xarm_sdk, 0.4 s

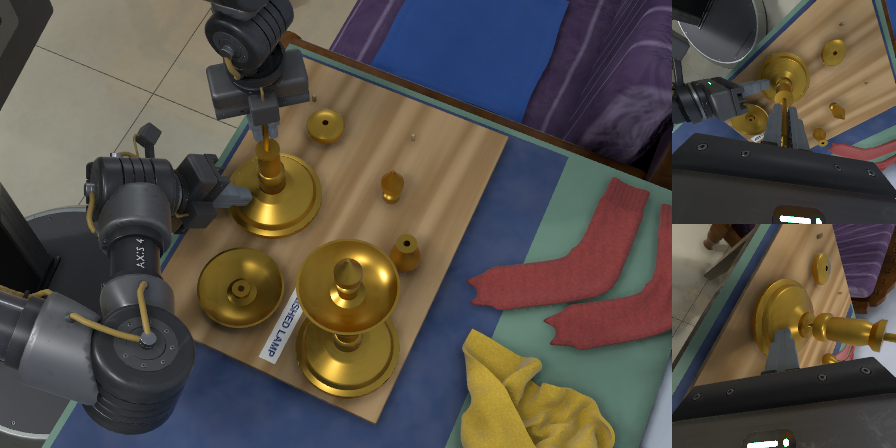R 400 72 829, 51 51 -69, 49 48 72, 0. L 436 104 970, 0 0 -100, 87 50 0, 8. Camera 710 -479 1983, -13 42 -90, 96 28 -1
right.set_servo_cartesian([400.4, 72.1, 829.3, 133.8, -0.2, 134.6])
right.set_gripper_position(0)
left.set_servo_cartesian([435.7, 104.0, 969.9, 179.9, 0.0, 120.0])
left.set_gripper_position(60)

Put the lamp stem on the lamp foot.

right.set_servo_cartesian([399.8, 71.6, 823.3, 134.7, -0.2, 134.7])
left.set_servo_cartesian([435.8, 103.9, 967.1, 180.0, -0.1, 120.0])
left.set_gripper_position(0)
